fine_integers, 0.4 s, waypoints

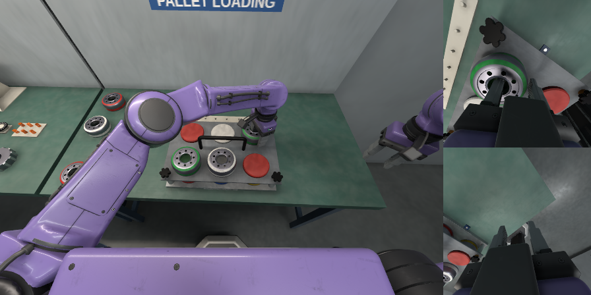R 372 -470 194, 0 0 -100, -56 -83 0, 48. L 513 -139 106, -1 0 -100, -94 -35 0, 52. Base. Head 0 57. Camera 120 0 646, 54 0 -84, 0 -100 0
37158,-46986,19355,-30007,9272,-36,4761,51268,-13920,10614,25771,-17960,-101,5167,0,0,0,8,9992

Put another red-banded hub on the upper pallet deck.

37146,-46975,19370,-30009,9271,-37,4762,51223,-13645,17533,25777,-17960,-71,5166,3,-1,-4,8,9986
